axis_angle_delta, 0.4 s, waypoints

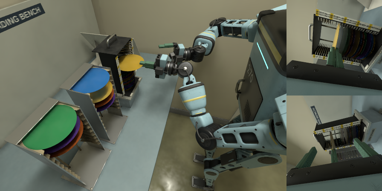R 505 -141 260, 93 37 0, 0 -1 -100, 110. L 570 -22 282, 100 -1 0, 0 0 -100, 0. Base. Camera 361 543 694, 24 -64 -73, -95 -31 -4

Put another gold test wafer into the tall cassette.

right position: 0.0 0.0 0.0
left position: 3.7 -0.1 -0.1; rotation: -0.25 0.94 -0.24 0.2
